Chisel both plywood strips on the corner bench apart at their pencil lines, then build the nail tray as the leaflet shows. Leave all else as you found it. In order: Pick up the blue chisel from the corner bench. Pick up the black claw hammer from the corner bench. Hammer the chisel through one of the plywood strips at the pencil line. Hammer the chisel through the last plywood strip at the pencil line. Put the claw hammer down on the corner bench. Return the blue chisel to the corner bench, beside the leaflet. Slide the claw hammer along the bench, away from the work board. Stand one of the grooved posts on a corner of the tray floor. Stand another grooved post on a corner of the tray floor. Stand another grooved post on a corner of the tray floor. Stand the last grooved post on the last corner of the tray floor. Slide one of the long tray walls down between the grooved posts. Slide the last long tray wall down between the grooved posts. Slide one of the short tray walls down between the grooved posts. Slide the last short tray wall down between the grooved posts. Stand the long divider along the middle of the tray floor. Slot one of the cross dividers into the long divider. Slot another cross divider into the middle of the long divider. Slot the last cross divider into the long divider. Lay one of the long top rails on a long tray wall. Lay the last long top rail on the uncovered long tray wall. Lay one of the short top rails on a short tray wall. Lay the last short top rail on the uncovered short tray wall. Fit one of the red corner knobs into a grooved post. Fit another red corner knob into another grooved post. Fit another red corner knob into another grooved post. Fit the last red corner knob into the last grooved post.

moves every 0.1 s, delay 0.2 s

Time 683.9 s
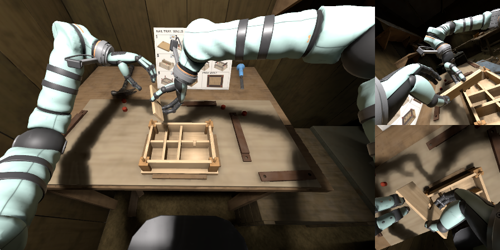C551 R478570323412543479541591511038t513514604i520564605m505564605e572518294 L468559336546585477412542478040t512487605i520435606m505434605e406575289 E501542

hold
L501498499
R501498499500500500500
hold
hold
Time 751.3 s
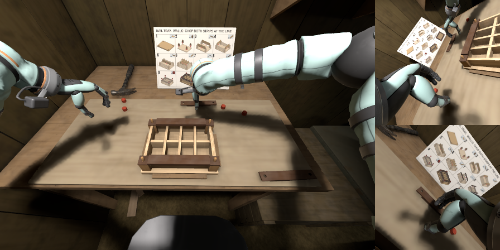C551 R512596357500600499500501600046t513510605i518568605m503569605e572528297 L432571319500600500449500414040t513487605i518434606m503435605e376571260 E501542

R506511524
R504505513
hold
R500499499
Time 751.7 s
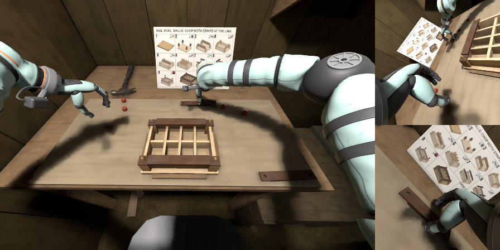C551 R515603371500600499499501600046t513510605i518568605m503569605e569537299 L432571319500600500449500414040t513487605i518434606m503435605e376571260 E501542

hold
hold
R499508499
R498516499
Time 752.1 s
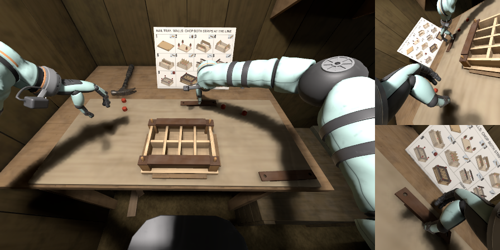C551 R515604371500600500499500600046t513510605i518568605m503569605e569537300 L432571319500600500449500414040t513487605i518434606m503435605e376571260 E501542

R499516499500500500500
R501511499
R501505498
R501501498
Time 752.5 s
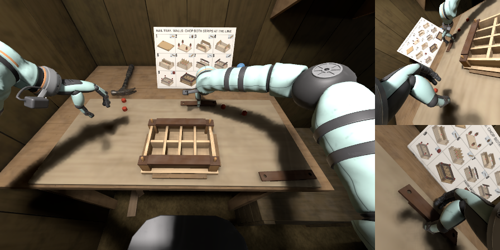C551 R514610372500600500499500600046t513510605i518568605m503569605e568541300 L432571319500600500449500414040t513487605i518434606m503435605e376571260 E501542

hold
hold
R501499499t500503500i500497500m500497500
Rt500505500i500495500m500495500
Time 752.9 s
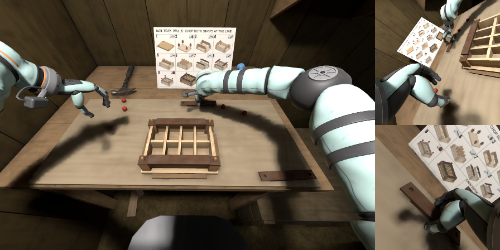C551 R514611372500600500499500600045t513510605i518568605m503568605e568542300 L432571319500600500449500414040t513487605i518434606m503435605e376571260 E501542

hold
Rt500505500i500495500m500495500
Rt500505500i500494500m500495500
Ri500494500m500495500
Rt500505500i500494500m500495500
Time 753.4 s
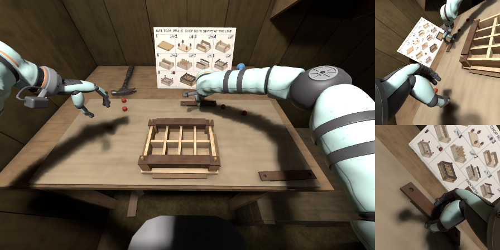C551 R514611372500600500499500600036t513514605i518563606m503562605e568542300 L432571319500600500449500414040t513487605i518434606m503435605e376571260 E501542

Rt500505500i500494500m500495500
R501499499t500506500i500494500m500495500
Rt500507500i500494500m500495500
Rt500503499i500497499m500499500
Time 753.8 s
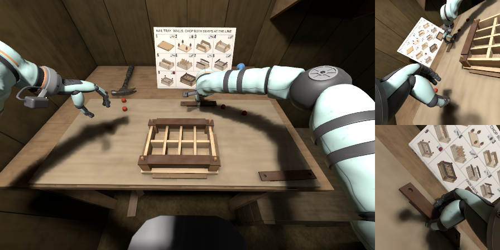C551 R514611372500600500499500600028t512516605i518557606m503557605e568542300 L432571319500600500449500414040t513487605i518434606m503435605e376571260 E501542

Rt501510498i499494498m500498499
Rt501516496i499491497m500497498
Rt502520495i499489497m500495498
hold
Ri500488496m500494498
R501497499
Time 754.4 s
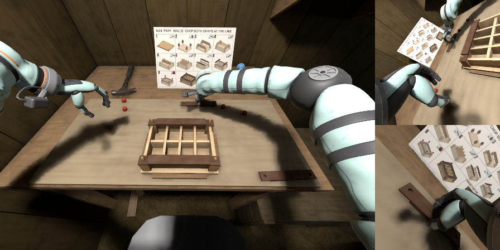C551 R514611372500600500499500600025t513518605i518555606m503556605e568542300 L432571319500600500449500414040t513487605i518434606m503435605e376571260 E501542

R501491499
R500483498
R497474493500497500500e501484498
R493468487500492500500
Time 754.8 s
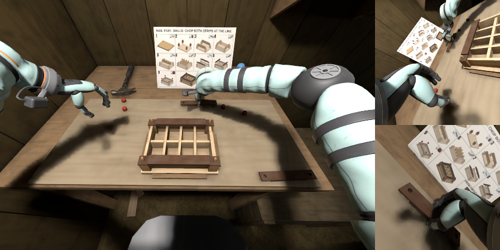C551 R514608371500600500499500600025t512518605i519555605m503556605e568540300 L432571319500600500449500414040t513487605i518434606m503435605e376571260 E501542

R488470480500487500500
R484476474500483500500
R481480472499482500500
R481481471499481500500
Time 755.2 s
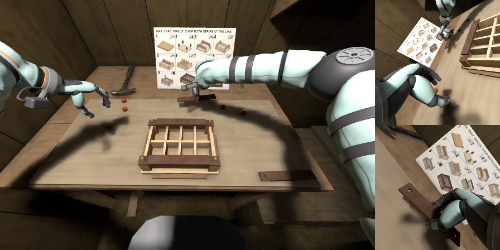C551 R508595363500600501478499597025t512518605i519555605m503556605e572532298 L432571319500600500449500414040t513487605i518434606m503435605e376571260 E501542

R481481471500481500500
R480481471499481500500
R480483471499480500500
R481485471499480500500
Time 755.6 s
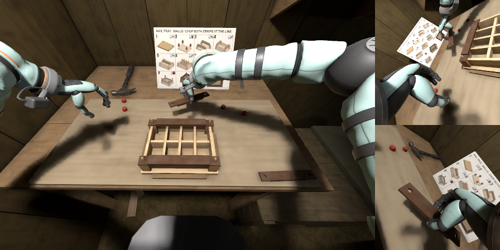C551 R500588352501600501454500589025t512518605i519555605m503556605e575528296 L432571319500600500449500414040t513487605i518434606m503435605e376571260 E501542

R481487471499481500500
R480490471499481501500e498499500
R480493470500481501500
R481494470500480500500
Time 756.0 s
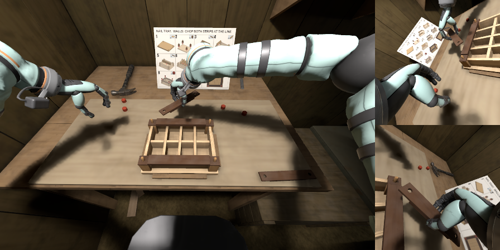C551 R491584340501600500430500572025t512518605i519555605m503556605e575526296 L432572320500600500449500414040t513487605i518434606m503435605e376571260 E501542

R481496471499480500500
R481497472499481501500
R481498471499481501500
R481498471500481500500
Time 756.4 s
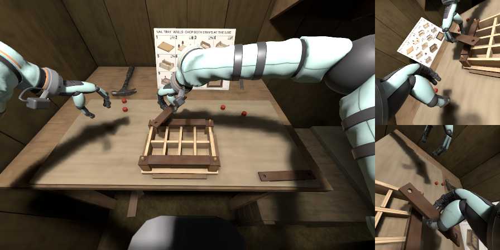C551 R481582326500600500411500545025t512518605i519555605m503556605e573528297 L432572320500600500449500414040t513487605i518434606m503435605e376571260 E501542

R481498471500481500500
R481498471500481500500
R482501473500482500500
R484505476499484500500
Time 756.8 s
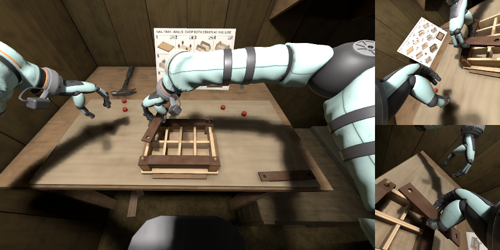C551 R473582315501600501402501521025t512518605i519555605m503556605e568532299 L432572320500600500449500414040t513487605i518434606m503435605e376571260 E501542

R489510482499489501500
R494513489500493501500
R499511494
R501506498
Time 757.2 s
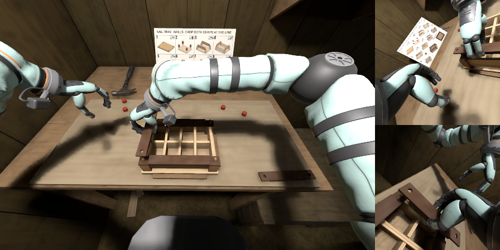C551 R467587308500600500400500502025t512518605i519555605m503556605e563537300 L432572320500600500449500414040t513487605i518434606m503435605e376571260 E501542

R501502499
hold
hold
hold
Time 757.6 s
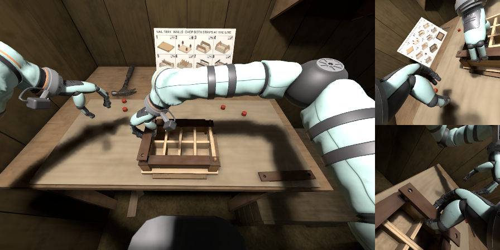C551 R467589308500600500400500502025t512518605i519555605m503556605e563538301 L432572320500600500449500414040t513487605i518434606m503435605e376571260 E501542

R501499498
R500500498
R500500498
R499500498
R500501498499500501500
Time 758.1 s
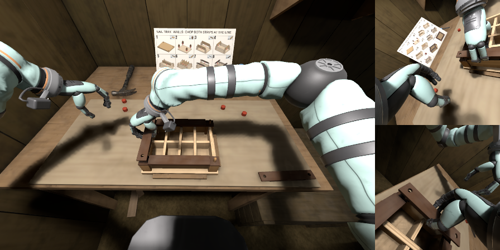C551 R467589307500600500400500502025t512518605i519555605m503556605e562539301 L432572320500600500449500414040t513487605i518434606m503435605e376571260 E501542

R501501498
R501501498
R501502499
R501502499
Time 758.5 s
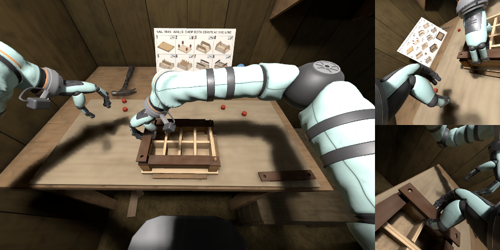C551 R466590307499600499400499502025t512518605i519555605m503556605e562540301 L432572320500600500449500414040t513487605i518434606m503435605e376571260 E501542

R501501499
R501500499
hold
R501499498
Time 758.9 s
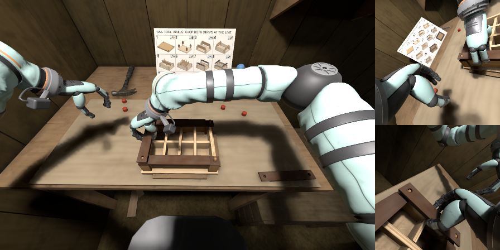C551 R466592307499600499400499502025t512518605i519555605m503556605e562541301 L432572320500600500449500414040t513487605i518434606m503435605e376571260 E501542

hold
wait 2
R501499499
R501501499
R501503499501501500500
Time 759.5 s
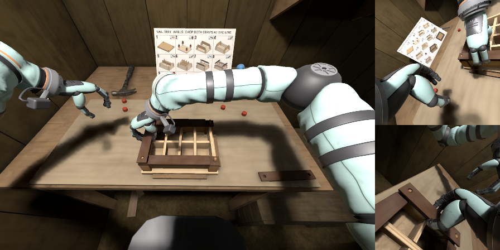C551 R466592307499600499400499502025t512518605i519555605m503556605e562541301 L432572320500600500449500414040t513487605i518434606m503435605e376571260 E501542

R501504499
R501503499
R501503499
R501502499
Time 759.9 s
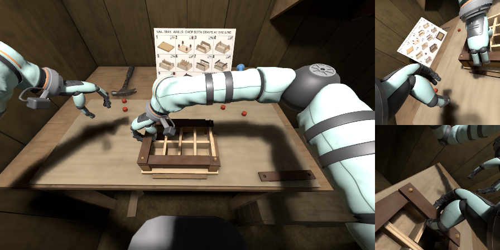C551 R466594307499600500400499503025t512518605i519555605m503556605e562542301 L432572320500600500449500414040t513487605i518434606m503435605e376571260 E501542

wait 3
R502500499t501509499i499494499m500497499
Rt500501500i500500501m500499500
Rt500499500i500501500m500501500
Rt500499500i500501500m500502500
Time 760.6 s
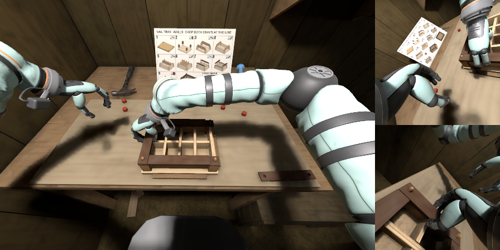C550 R466595307499600500400499503027t512517605i519556606m503556605e562542301 L432572320500600500449500414040t513487605i518434606m503435605e376571261 E501542

Rt500498500i500502499m500502500 L501498499
Rt500497500i500503500m500503500
Rt500492499i500511499m500509500
Rt500493500i500511500m500510500
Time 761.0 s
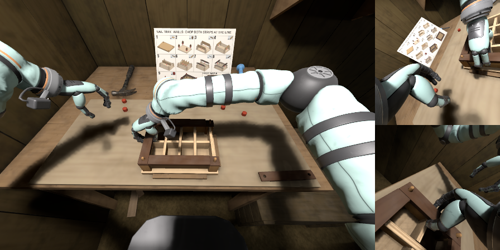C551 R466595307500600500400500503031t512515605i519558606m503558605e562542301 L432572320500600500449500414040t513487605i518434606m503435605e376571260 E501542

Rt501497500i499508500
hold
hold
hold
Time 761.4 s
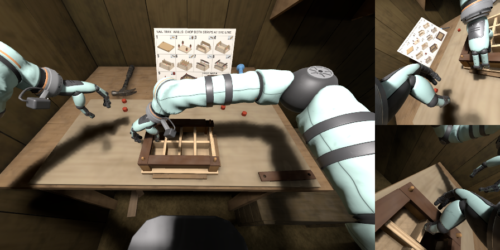C551 R466595307499600500400499503046t513510605i518568606m503568605e562542301 L432572320500600500449500414040t513487605i518434606m503435605e376571260 E501542

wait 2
R501496499
R501491499
R505486497500498500500
R512481494500496500500
R523482490500493501500
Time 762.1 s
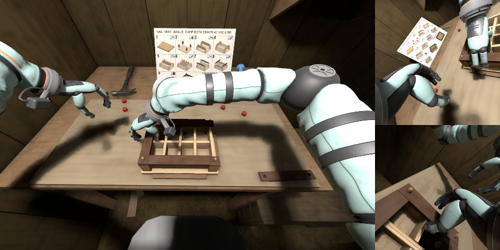C551 R468591306500600500400500501046t513510605i518568606m503568605e563541301 L432572320500600500449500414040t513487605i518434606m503435605e376571260 E501542

R536489486500489500500e533498496
R545494483500486500500
R549496481500484500500
R550497480500484499500
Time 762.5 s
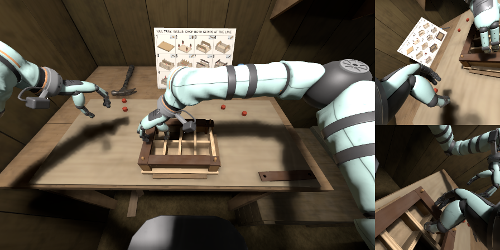C551 R484586300498600501401499484046t513510605i518568606m503568605e577539298 L432571320500600500449500414040t513487605i518434606m503435605e376571260 E501542

R550498480499484499500
R550498481499484499500
R550498481499484499500
R550498481499483499500
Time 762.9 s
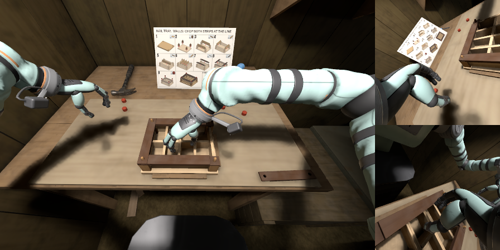C551 R505585292498600501408499461046t513510605i518568606m503568605e595542291 L432571320500600500449500414040t513487605i518434606m503435605e376571260 E501542

R550498480499483499500
R549499481499484499500
R547501484499484499500
R544504488499482499500
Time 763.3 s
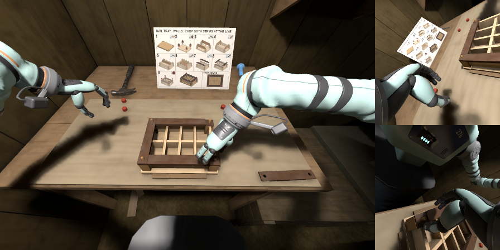C551 R524585285498600501418499443046t513510605i518568606m503568605e611543280 L432571320500600500449500414040t513487605i518434606m503435605e376571260 E501542

R541508493499482499500e517498480
R539511497500482499500
R538512499500481499500
R538513499500481499500
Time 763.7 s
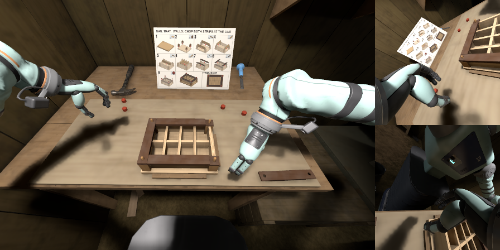C551 R542589282498600500436499423046t513510605i518568606m503568605e620543270 L432571320500600500449500414040t513487605i518434606m503435605e376571261 E501542

R538513499500481498500
R538513499500481498500e506495490
R537513499500481499500e505489490
R537513499500481499500e505492490
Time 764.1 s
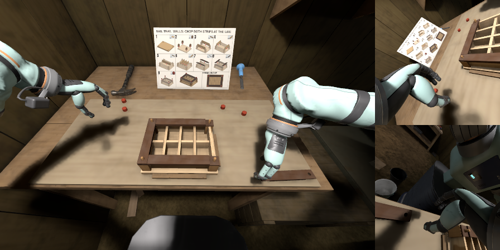C551 R560595281499600500463500407046t513510605i518568606m503568605e624542263 L432571320500600500449500414040t513487605i518434606m503435605e376571260 E501542

R538513499500481499500
R537513499500482499500
R535512499501483499500
R529510499501486499500
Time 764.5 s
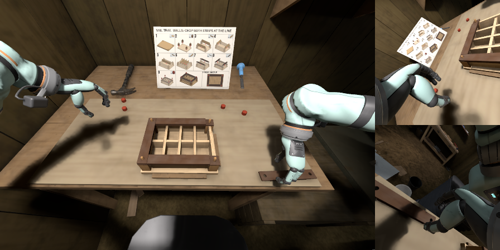C551 R576601281499600500490500401046t513510605i518568606m503568605e626540258 L432571319500600500449500414040t513487605i518434606m503435605e376571260 E501542

R520507499500490499500
R511503499500494499500
hold
R501499499
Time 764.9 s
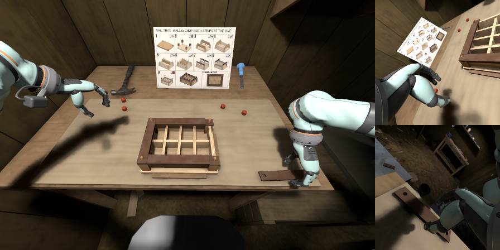C551 R583604281499600500503500400046t513510605i518568606m503568605e628540255 L432571320500600500449500414040t513487605i518434606m503435605e376571260 E501542

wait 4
R499499499
hold
hold
hold
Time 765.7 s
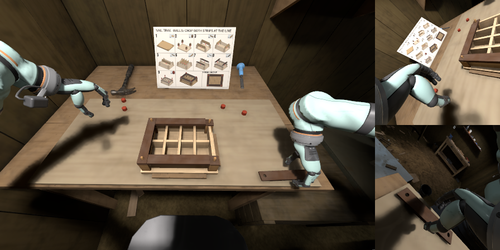C551 R583604281500600500503500400046t513510605i518568606m503568605e628540255 L432571320500600500449500414040t513487605i518434606m503435605e376571260 E501542

R500507498
R501515498
R501514498
R500510499
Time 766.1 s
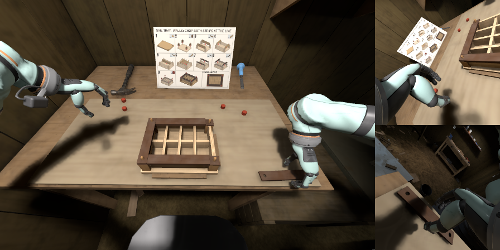C551 R584608281500600500503500400046t513510605i518568606m503568605e628542255 L432571320500600500449500414040t513487605i518434606m503435605e376571261 E501542

R499505499
hold
hold
R500499499t500506500i500495500m500495500
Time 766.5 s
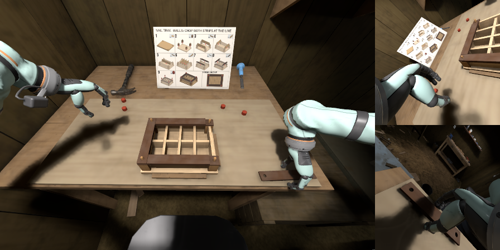C551 R584611281500600500503500400046t513510605i518568606m503568605e628544256 L432571320500600500449500414040t513487605i518434606m503435605e376571261 E501542

hold
Rm500495500
Rt500505500i500495500m500495500
Rt500504500i500494500m500495500
Rt500504500m500495500
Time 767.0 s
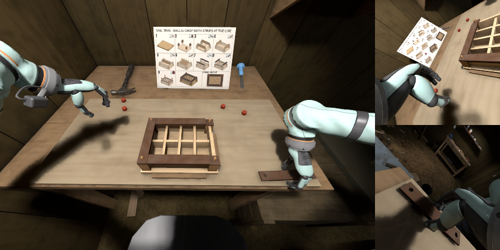C551 R584611281500600500503500400036t513515605i518565606m503563605e628544256 L432571320500600500449500414040t513487605i518434606m503435605e376571261 E501542

Rt500504500i500493500m500495500
Rt500505500i500493500m500497500
Rt499500500i500492500m501500500
Ri500492499
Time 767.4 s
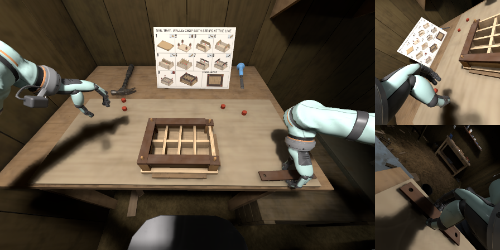C551 R584610281500600500503500400028t513519605i518560606m503559606e628544256 L432571320500600500449500414040t513487605i518434606m503435605e376571261 E501542

Rt500505499i500494499m500497499
Rt501514497i499492498m500495499
Rt502520495i499489497m500494498
Rt502520494i499488496m500494498
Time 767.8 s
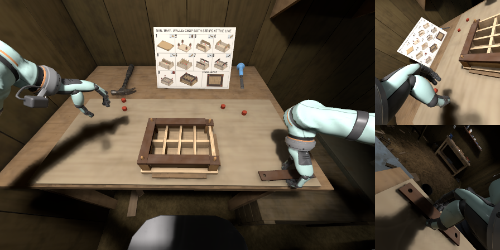C551 R584610281500600500503500400027t513518605i518557606m504558605e628544256 L432571320500600500449500414040t513487605i518434606m503435605e376571261 E501542

R500499499t502519495i499487496m500493498
R500498499
R499494499i500487496
R498489499500502500500
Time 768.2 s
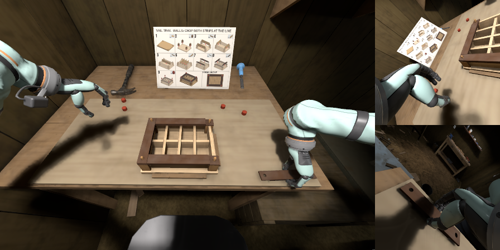C551 R584610281500600500503500400025t513520605i517557606m503557605e628544256 L432571320500600500449500414040t513487605i518434606m503435605e376571261 E501542

R493486499500506500500
R488484499500510500500
R483487499500514500500
R481491499500517500500
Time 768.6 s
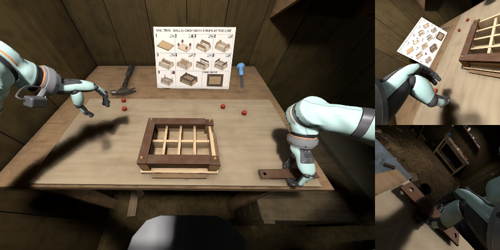C551 R581605281500600500494500400025t513520605i518557606m503557606e628541255 L432571319500600500449500414040t513487605i518434606m503435605e376571260 E501542

R480492499500518500500
R479493499500518500500
R479493499500518501500
R480492499500518501500
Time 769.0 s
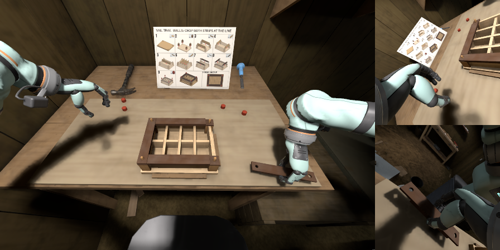C551 R572602281501600500468500405025t513520605i518557606m503557606e627541256 L432571320500600500449500414040t513487605i518434606m503435605e376571260 E501542

R480492499500518500500
R479493498500518500500
R479493498500518501500
R480492499500518501500
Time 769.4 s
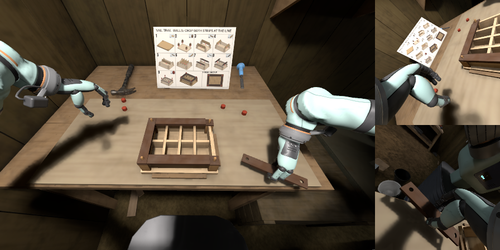C551 R564599281501600500447501415025t513520605i518557606m503557606e627540257 L432571320500600500449500414040t513487605i518434606m503435605e376571260 E501542

R480492500501518501500
R479491501501518501500
R477488505500517501500
R475484511500518500500e494494512
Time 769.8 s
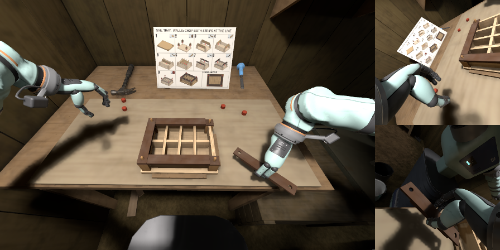C551 R555597281501600500426501433025t513520605i518557606m503557606e627540257 L432571320500600500449500414040t513487605i518434606m503435605e376571260 E501542

R473481518500518500500
R471478522501518501500
R470479523501518501500
R471481522500518501500
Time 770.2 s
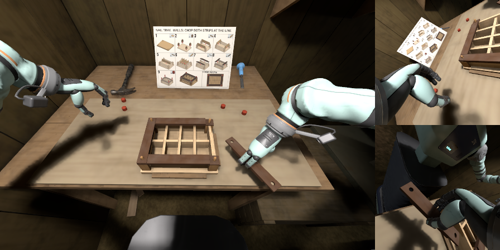C551 R542588289501600500409501459025t513520605i518557606m503557606e623537263 L432571319500600500449500414040t513487605i518434606m503435605e376570260 E501542

R471485523501518501500
R471489523501518501500
R473495521501517500500
R476502518501515500500
